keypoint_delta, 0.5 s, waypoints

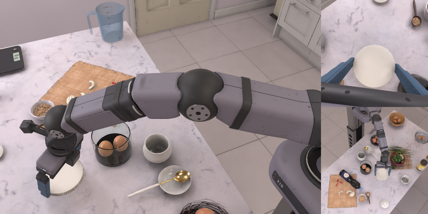R -281 748 444, -26 96 11, 40 0 92, 123. Camera 809, 0 73 68, 100 0 0

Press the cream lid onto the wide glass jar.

R540424562510500522490499477
